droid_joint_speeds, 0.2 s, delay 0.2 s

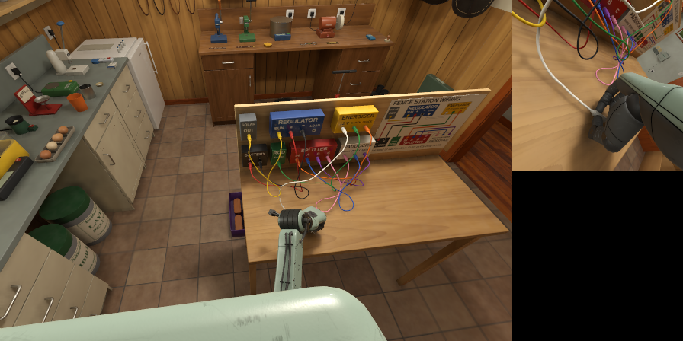R joints -75 7 98 -28 -76 33, 300 485 6, 12 -8 -99, 77 63 4, 0, tips 22 42 128, 25 68 130, 8 52 79, -14 50 71. Torso joints 729. Base. Head 83 48. Camera 39 78 847, 8 66 -74, 99 -12 0

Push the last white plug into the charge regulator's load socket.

[-0.30, 0.02, -0.03, -0.29, -0.39, 0.68, 1.00, 0.000, 0.000, 0.000, 0.000, 0.000, 0.000, 0.000, 0.000, 0.000, 0.000, 0.000, 0.000, 0.000, 0.000, 0.000, 0.00, 0.00, 0.00]
